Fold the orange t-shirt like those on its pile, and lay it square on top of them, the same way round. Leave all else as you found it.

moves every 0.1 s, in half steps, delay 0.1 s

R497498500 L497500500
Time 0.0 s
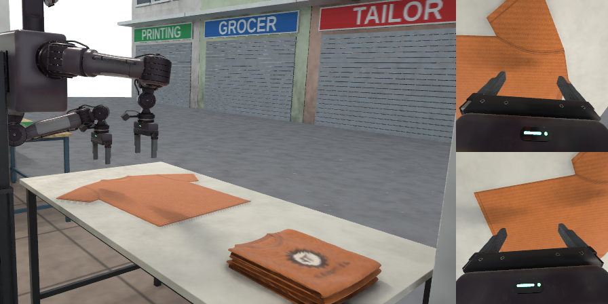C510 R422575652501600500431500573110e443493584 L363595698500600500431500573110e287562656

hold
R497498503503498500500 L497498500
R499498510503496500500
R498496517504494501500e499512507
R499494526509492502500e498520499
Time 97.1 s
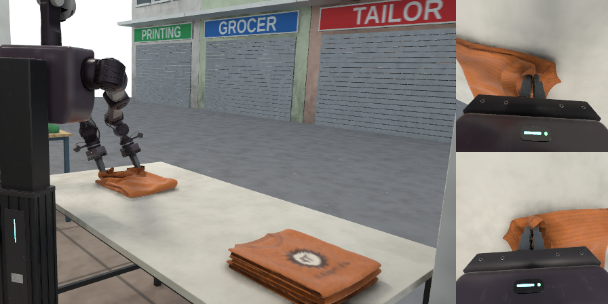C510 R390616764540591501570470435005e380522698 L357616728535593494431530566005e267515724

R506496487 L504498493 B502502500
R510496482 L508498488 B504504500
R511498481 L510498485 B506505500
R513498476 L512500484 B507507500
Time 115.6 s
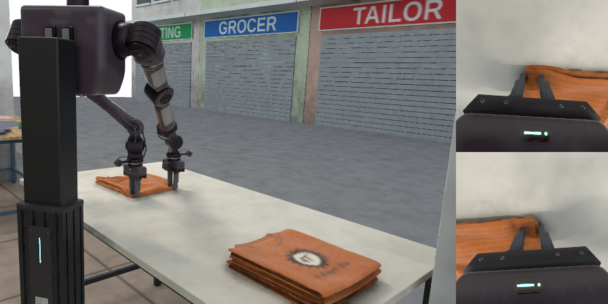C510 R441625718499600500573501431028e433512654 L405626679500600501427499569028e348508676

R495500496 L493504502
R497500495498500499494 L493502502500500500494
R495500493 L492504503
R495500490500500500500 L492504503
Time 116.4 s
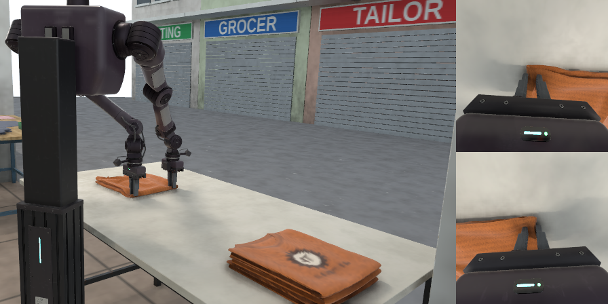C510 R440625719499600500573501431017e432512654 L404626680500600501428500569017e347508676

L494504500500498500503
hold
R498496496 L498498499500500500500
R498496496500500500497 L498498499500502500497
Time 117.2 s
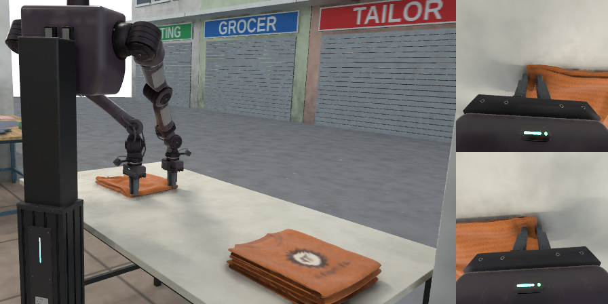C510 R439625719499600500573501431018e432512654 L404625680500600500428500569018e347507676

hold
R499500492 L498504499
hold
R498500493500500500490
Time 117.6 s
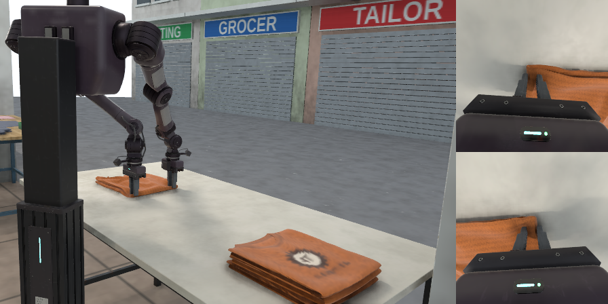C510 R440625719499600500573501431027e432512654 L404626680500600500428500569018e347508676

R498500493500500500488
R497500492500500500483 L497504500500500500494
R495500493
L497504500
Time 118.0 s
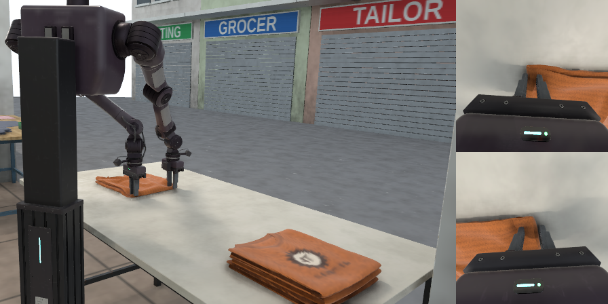C510 R440625719499600500573501431031e432512654 L404626681500600501428499569018e348508676

hold
hold
hold
hold
R498500490500500500492e507494504 L494504500500498500495
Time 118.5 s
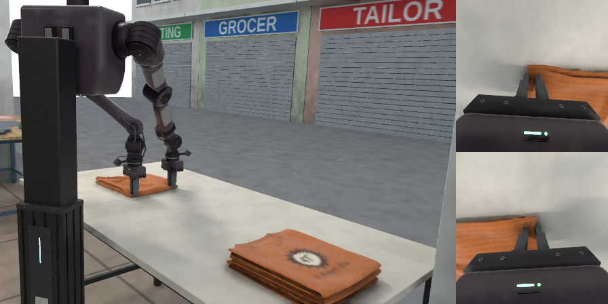C510 R439625720499600501573501431016e432512654 L404626681500600500428500569014e348508676

hold
hold
hold
R498500490498500499497 L497504500500500500497
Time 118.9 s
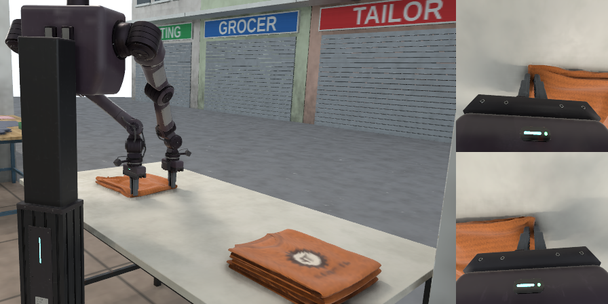C510 R439625719499600501573502431009e434511655 L404626681500600500427500569009e347508676

hold
hold
hold
hold
hold
L494504500
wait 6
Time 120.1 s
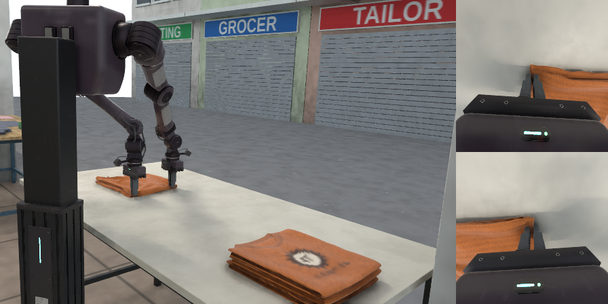C510 R439625719499600500573501431007e433511655 L404626681500600500427500569004e347508676

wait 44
R495496493 L494498500
R494492495e508490507 L494492500
R495488493 L493486502503500500500
R495482493 L496482502
R497476495 L496478499
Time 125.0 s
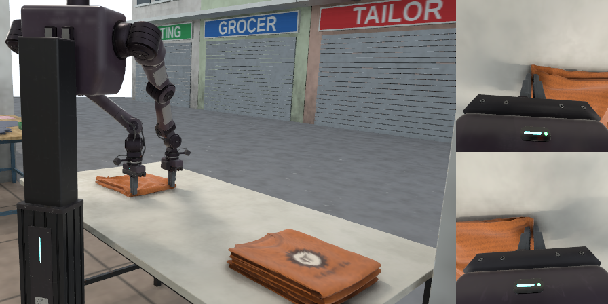C510 R439624719499600500573501431007e435508656 L404625681500600501427500569004e346507677

R495472496e515482507 L496476499
R495470496e513486506 L494474500
R497468495e519484506 L494472500
R495464496501500498500e523478507 L493468502
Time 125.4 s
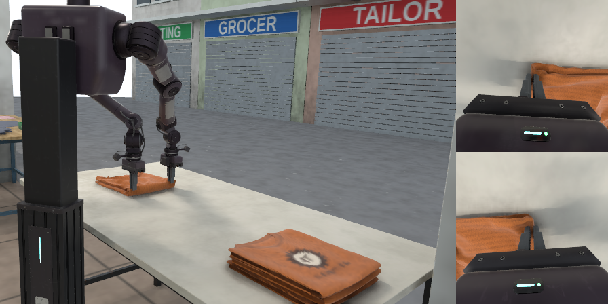C510 R438619720499600500573501431006e441503659 L403619681500600501427499569004e344504680

R495462496e525474508 L494466500
R495460496 L496464499501500498500
R495460496501500498500 L493460499
R494458498 L493458499501500498500
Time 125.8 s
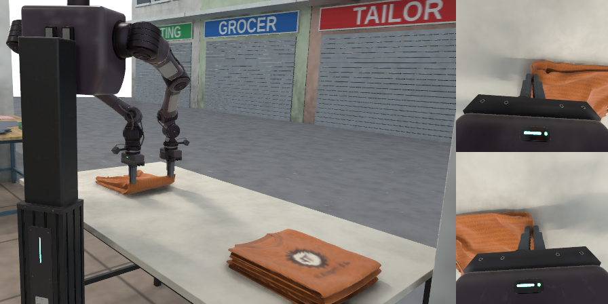C510 R437613720500600501573501431006e449496660 L402613682500600502427499569004e340500683

R493456499 L493458499501500498500
R492454501501500498500 L492458501501500498500e488472514
R493454499 L492456503501500498500
R490454499501500498500 L493454502501500498500
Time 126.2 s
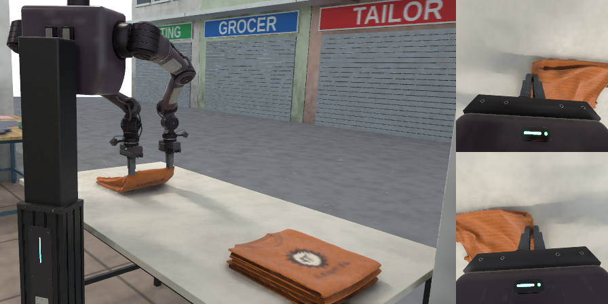C510 R436603721501600502573501431006e455489661 L401604682502600503427499569004e336494686

R492452501503500500500 L492452501503500500500
R493450499504500498500 L490450499506502500500
R493450496504502498500 L489450501506502500500
R491452498506502500500 L489452501506502500500
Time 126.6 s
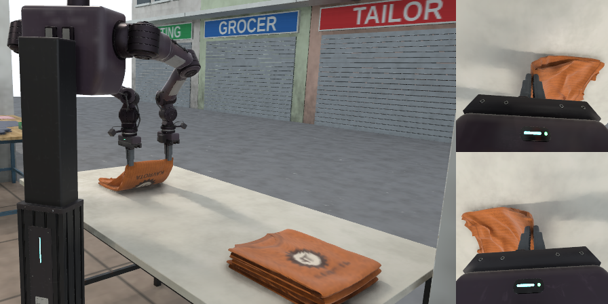C510 R434592721502600504573501431006e459482661 L399593683503600506428498569004e332489689

R493452499506502500500 L487452502506502500500
R493450499508502499500 L489450501506502500500e489470506
R491448498508504499500 L489450501506502500500e489468506
R493448496506504500500 L490450499508504499500e486468507
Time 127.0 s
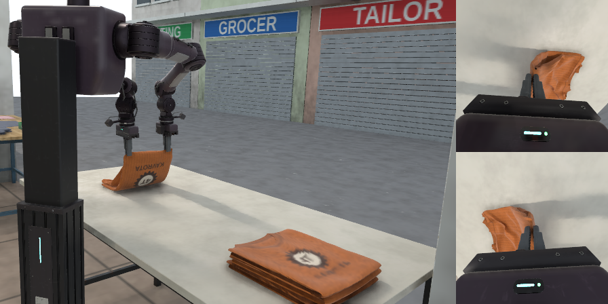C510 R433581722503600509572505430006e465476659 L397582684503599510429495570004e328483690

R495448496506504500500 L489450501508504499500e485470505
R497450495507504498500 L490450502506504500500e486472504
R497452492507502498500 L492452501506504500500e489468504
R498452490506504500500 L491454498506504500500e496460502
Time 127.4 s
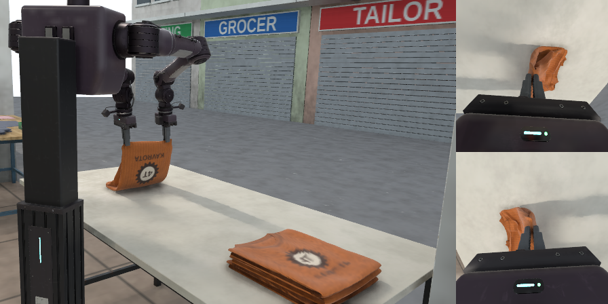C510 R432572721503599514569508429006e469470657 L395572685504599515430492571004e325476692

R498452490506504500500 L493454496506504500500e499452502
R499454492504506498500 L493454496506504500500e496454499
R498458493504506498500 L493456496506506500500e497454497
R499460492504506498500 L491458498504506498500e494450495
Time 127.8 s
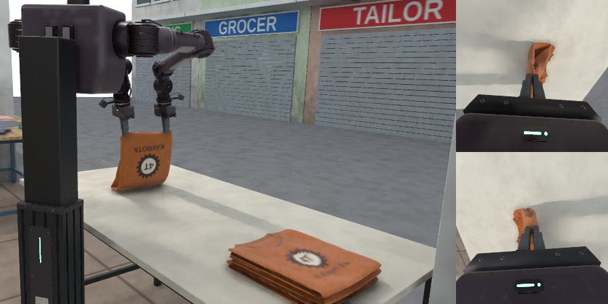C510 R432560720505598518567511427006e473464655 L393561685506598520433489573004e324466692

R499458492507506498500e502470494 L490458499504506498500e488458495
R499460492507506498500e501470496 L493460499504506498500
R499464492504506498500e500480497 L493464499504506498500
R499466492501506498500 L492466501504506498500
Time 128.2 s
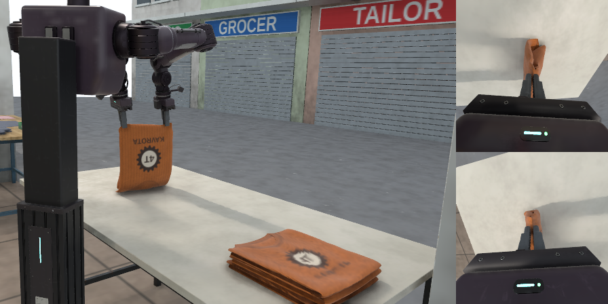C510 R432551718507597523564513424006e475459653 L392552685508597523436488576004e322457691

R499468492504506498500 L493468499504506498500
R499470492504506498500 L493470499504506498500e487478494
R499472492504506498500 L494474498503506500500e491470492
R501476490 L494478498503506500500e494472492
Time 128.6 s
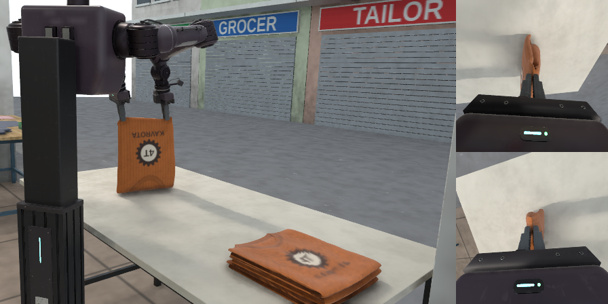C510 R432545717509597524560514422006e476455651 L390545685510596525440486579004e318452690

R501480493501504498500 L496480499503504500500e492476493
R500484494501506498500 L496482499503502500500e494484495
R498488496 L496486499503502500500e491492498
R500492497 L497492500501502498500e493498499
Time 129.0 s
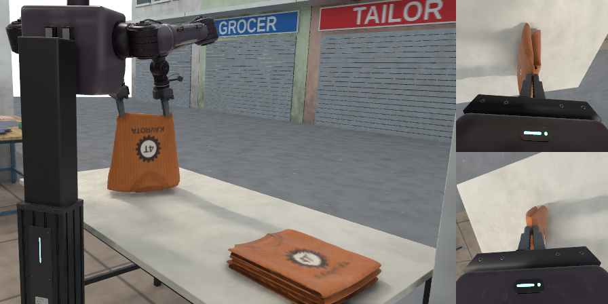C510 R432541716511596525558515420006e476453651 L390541686511596526442485580004e317447688

hold
hold
hold
L498498496
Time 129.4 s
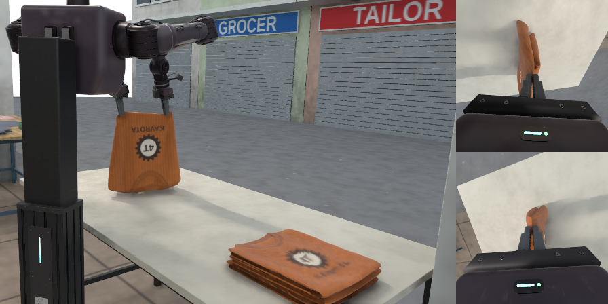C510 R432540716511596525557515419006e476453651 L389540686512596527443485581004e316446688

hold
R497496497503500500500
hold
hold
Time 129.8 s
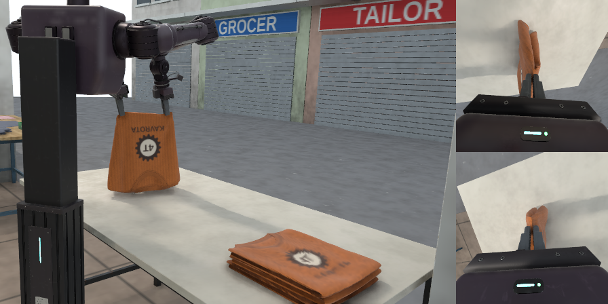C510 R432540716511596526557515420006e476453650 L389540686512596527443485581004e316446688

hold
hold
hold
hold
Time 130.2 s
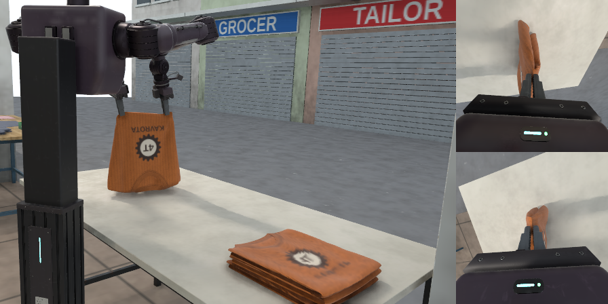C510 R432539716511596527557516420006e476453650 L389540686512596527443485581004e316446688

hold
hold
hold
hold
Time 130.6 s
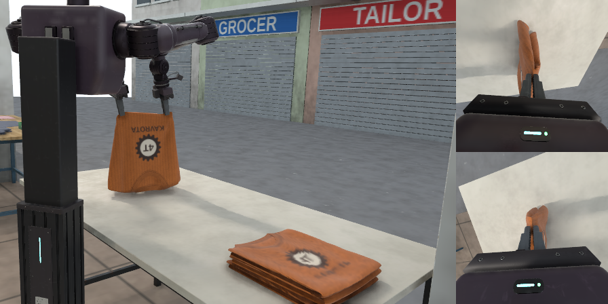C510 R432539716511596526557516420006e476453650 L389540686512596527443485581004e316446688

hold
hold
hold
hold
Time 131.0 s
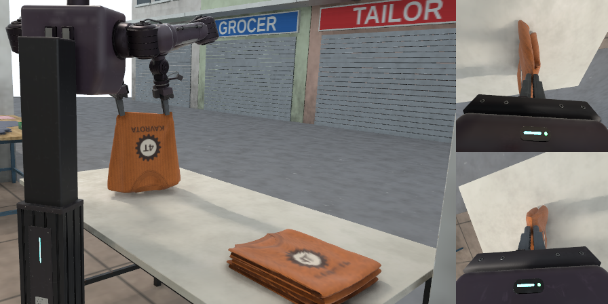C510 R432539716511596526558516420006e476453650 L389540686512596527443485581004e316446688

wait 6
R500498497500502500500
R500498497500504500500 L496498499502504501500
R500496494502506501500 L493496502502506501500
R498494493503508503500 L490494505502508501500
R497494492503510503500e496486499 L489494506503510503500
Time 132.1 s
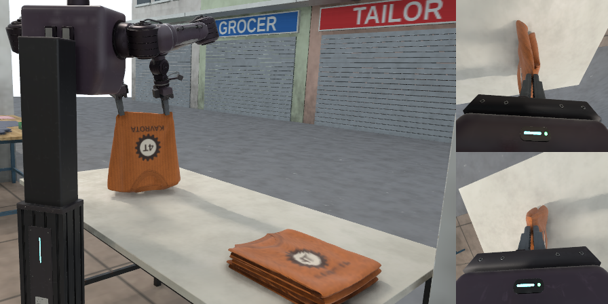C510 R432539715511596527555516418006e476453650 L389540687512595527445484582004e316446688

R497494492503510503500e493482499 L485494508503510503500
R498492490503512503500e497486497 L484494510503512503500
R498492487503514503490 L485492511505514504500
R498494487505516504500 L487492512505514504500
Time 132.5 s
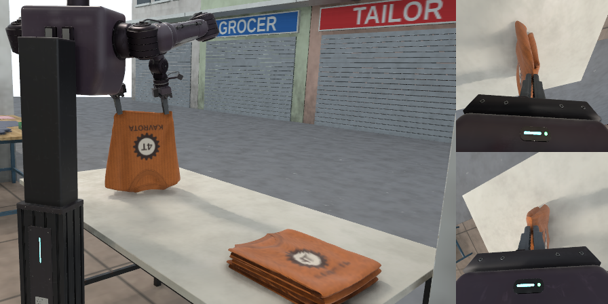C510 R432538714511595528548519415006e476450649 L386539689513595528452481586004e312445687

R499494486505516504500 L485492514505516504500
R499492486505516504500 L484492515505518504500
R496490483505518504500e500490497 L481490515505518504500
R494490482503520505500e495480496 L480490514506518505500
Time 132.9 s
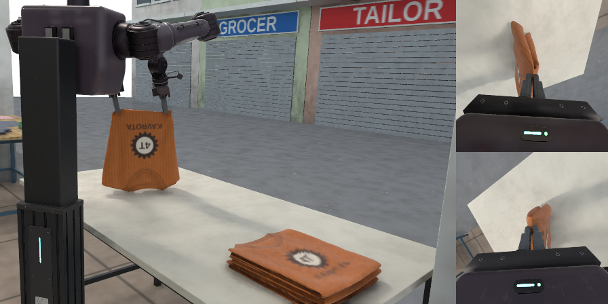C510 R432537711512595530535524410005e478450648 L383537693513595530465476591004e307444686

R493490481505520507500e498486496 L478490516505520507500
R491492479505520507500 L480490517505520507500
R491494479505522507500 L484490518505520507500
R493498478505522507500 L484494518505520510500
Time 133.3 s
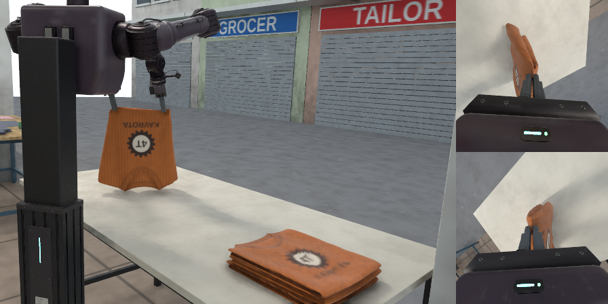C510 R430535708512594531520528406005e478447647 L378535697514594531481472594004e302443684

R493498475503522508500 L483498520505522510500
R491496477505522510500e502490494 L483498520505522510500
R487496475505522510500e497480495 L483498520505522510500
R485498474503522508500e496488499 L483498520503522508500
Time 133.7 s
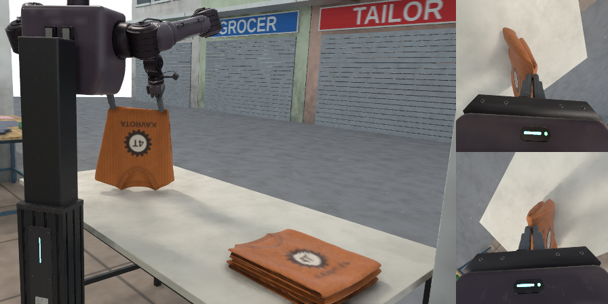C510 R428535703511594532502532405005e479446645 L375535702512594532499468595004e299443683

R483498474503522508500 L484498521503522508500
R483498474504522511500 L487500524505522510500e500492497
R483498477504522511500 L490500523504522511500
R484498478504522511500 L492498522504522511500
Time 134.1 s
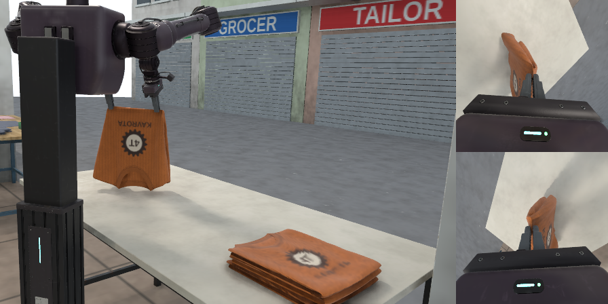C510 R424535698510594533483535408005e479445645 L372535708511594533517466592004e297442682

R482498479502522510500e492492503 L492500522504522511500
R480498477502522510500e485480502 L493500523504522511500
R477498477502522510500e486486504 L493498523504522511500
R477498480502524510500e491498508 L493496523502522510500
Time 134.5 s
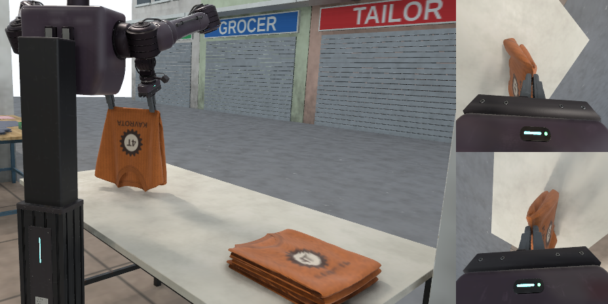C510 R420535694508594534465534413005e478443645 L371536713509594533536466587004e297441682

R478498483501524511500e492504509 L496496526502522510500
R478500486501522511500 L499498528502522510500
R478500486502522510500 L502498525502522510500
R478498486502522510500 L500498524502522510500
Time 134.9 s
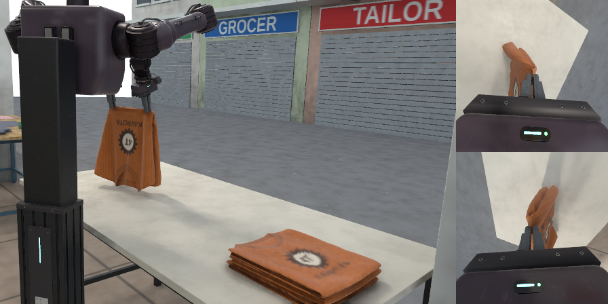C510 R415535691506594534448532421005e475443647 L370535720507594533553468579004e299440682

R475496489501522511500e482490508 L500496524502520510500
R474496490499520510500e475478507 L502496525501520508500
R477496493501520508500e477486509 L505498525501520508500
R477498496501520508500 L505500525501520508500
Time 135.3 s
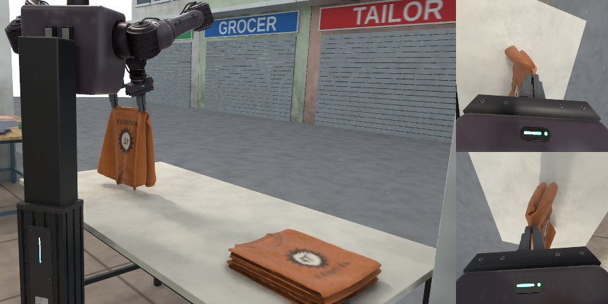C510 R410535689505594533434528431004e471440649 L371535726506594532567472569004e302439683

R477498499499520507500 L504498522501520508500
R479498500499520507500 L504496522499520507500
R480498499499518507500 L504498522499518507500
R481498497499518507500 L506500521500518506500
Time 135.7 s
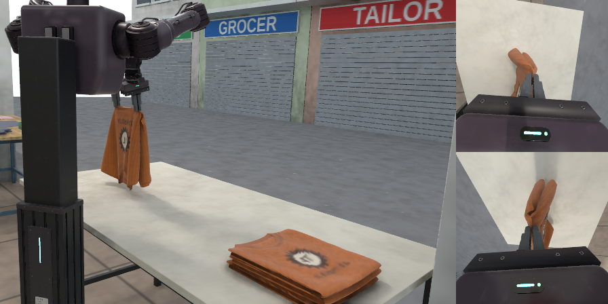C510 R405535690505595532424524440004e467441652 L371535731505595531577476560003e305439684

R483498498499516507500 L506498518500516506500
R482500500498516506500 L506496518499514504500
R483500501499514504500 L507498517499514504500
R485500502499512504500 L505498515499514504500
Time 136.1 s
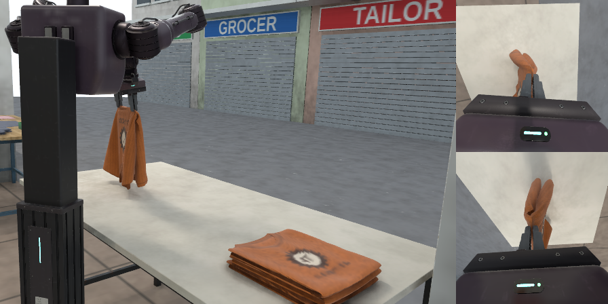C510 R401535690504595530415519452004e464442654 L373535737505595529585480548003e308439684

R487498502499512504500 L505498512499512504500
R490496502499512504500 L505498510500510503500
R493498499500508503500 L503498505500508503500
R494498498500506503500 L502496504500506503500
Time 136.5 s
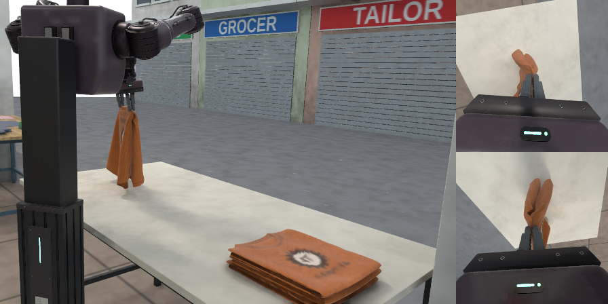C510 R398535692504596529410516459004e462443656 L374535740505596528590483541003e311439685

R497498497 L502498501
R500498497500502500500
hold
hold
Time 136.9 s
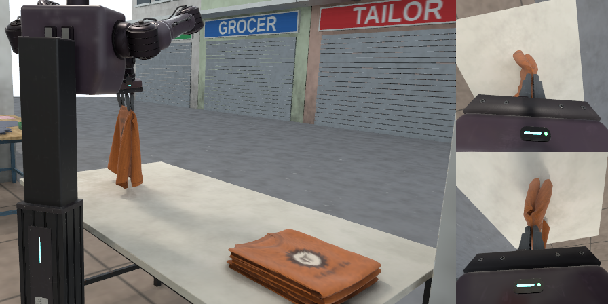C510 R397535692504596529409516461004e461443656 L374535741505596528591484539003e312439685

hold
hold
L501496496
hold
R501498496 L501498496
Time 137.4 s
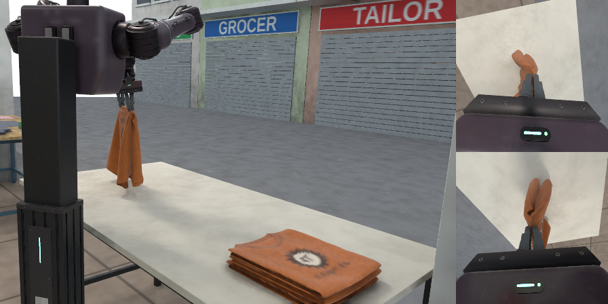C510 R397535692504596529409516461004e461443656 L374535741505596528591484539003e312439685

hold
hold
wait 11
B500500499
B499499495
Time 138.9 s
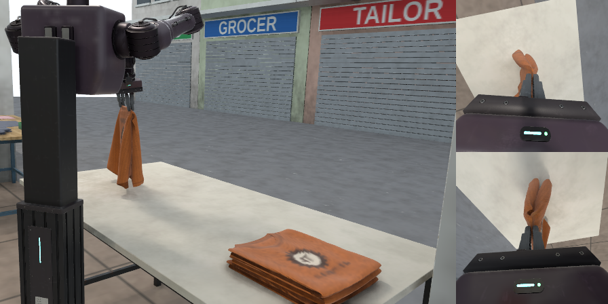C510 R397535692504596529409516461004e461443656 L374535740505596528591484539003e312439685

B498497488
B497496479
B495495471
B494493463
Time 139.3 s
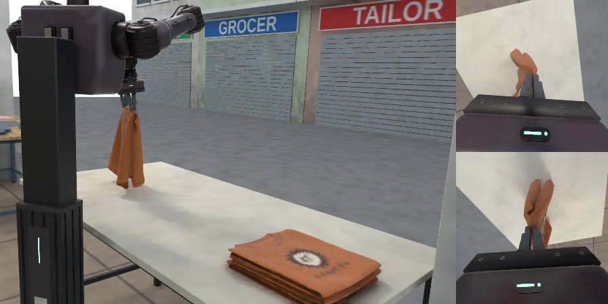C510 R401535690505596529408516464004e464443652 L380535739506596528592484536003e317439686

B493491456
B492490449
B490489443
B489488438
